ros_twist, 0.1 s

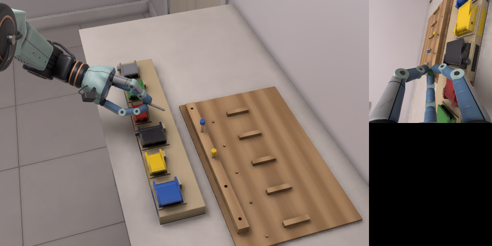R 352 459 104, 85 -41 -33, -24 26 -94, 8, tips 0 -12 146, 11 6 146, -10 6 147. Base. Camera 280 -265 794, 16 67 -73, 97 -23 0

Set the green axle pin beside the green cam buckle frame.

twist: {linear: {x: -0.093, y: 0.142, z: -0.035}, angular: {x: -0.28, y: -0.33, z: 0.56}}
gripper: {position: 0.000}
thumb: {thumb_x: 0.000, thumb_y: 0.000, thumb_z: 0.000}
index: {index_x: 0.000, index_y: 0.000, index_z: 0.000}
middle: {middle_x: 0.000, middle_y: 0.000, middle_z: 0.000}
cmd_vel: {linear: {x: 0.000, y: 0.000}, angular: {z: 0.00}}
